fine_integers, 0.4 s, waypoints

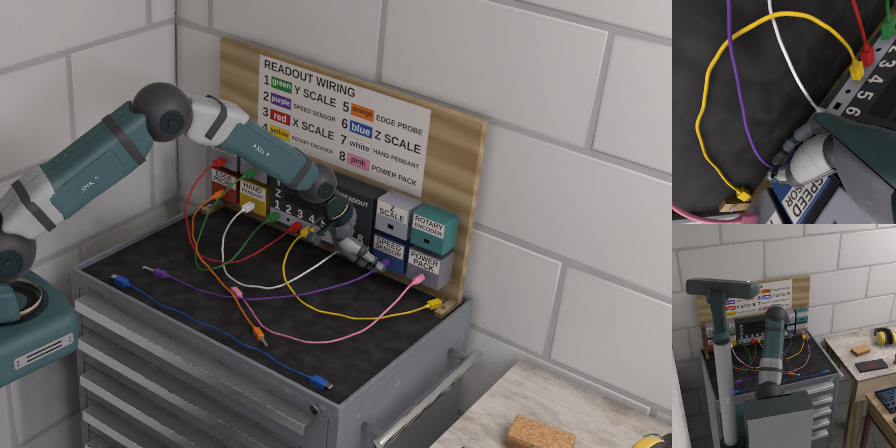R 721 -266 67, 36 -74 -57, 42 67 -61, 0, tips 15 31 126, 21 45 119, 5 40 64. Base. Camera -689 -1315 1118, 68 56 -48, 66 -75 6
72056,-26569,6714,3423,23762,-10397,0,1510,3137,12633,2070,4524,11897,506,3994,6381,0,0,0

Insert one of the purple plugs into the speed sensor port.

71543,-26532,6948,3417,23715,-10453,0,1384,2910,12423,1996,3941,11557,503,3953,6436,0,0,-1
